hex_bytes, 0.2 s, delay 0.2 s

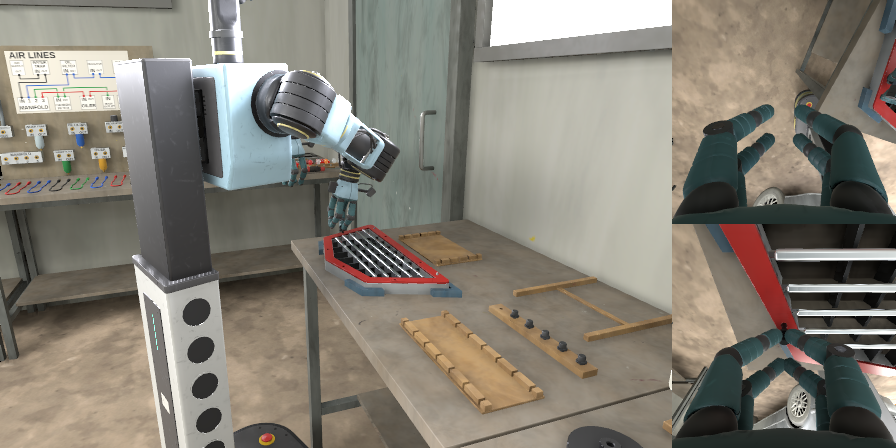R -3 408 1339, -25 97 -7, 31 1 -95, 2, tips 19 -9 130, 19 9 130, -19 5 129, -19 -5 130. L -144 304 1487, 0 100 0, 62 0 -79, 20, tips 19 18 131, 19 -18 131, -19 -18 131, -19 18 131. Base. Camera 467, -1 29 96, 100 2 0

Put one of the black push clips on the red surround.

8087FA802800800800FFF7FF8147F68008008008007EB7F98008147FA800800800800800800D14800800800800800800800800800800800800800800800
